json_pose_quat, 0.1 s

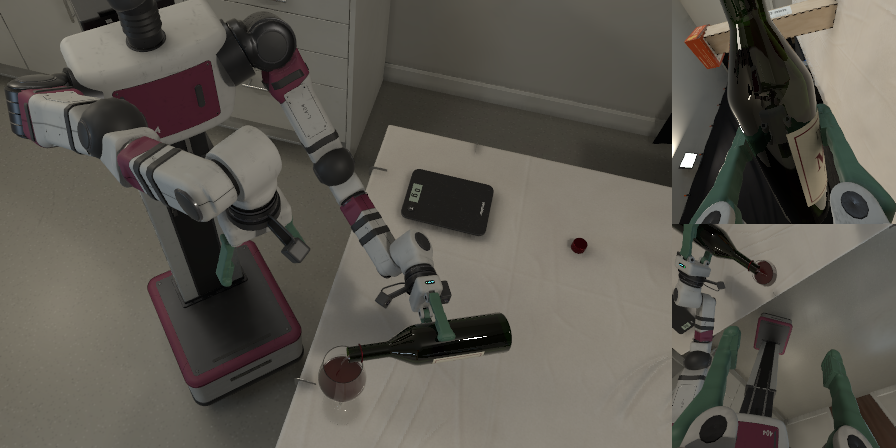R 529 2 561, 0 0 -100, 0 -100 0, 100. L 662 269 254, 95 -31 0, -2 -6 -100, 74. Camera 990 -131 1317, -50 28 -82, 47 88 1
{"right": {"position": [0.529, 0.002, 0.561], "rotation": [0.000, 1.000, 0.000, -0.001], "gripper": 0.100}, "left": {"position": [0.662, 0.269, 0.254], "rotation": [0.397, -0.434, 0.558, -0.586], "gripper": 0.074}}

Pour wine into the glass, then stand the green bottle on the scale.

{"right": {"rotation": [0.001, 1.000, 0.000, -0.001]}, "left": {"position": [0.662, 0.268, 0.258], "rotation": [0.399, -0.432, 0.559, -0.585], "gripper": 0.060}}
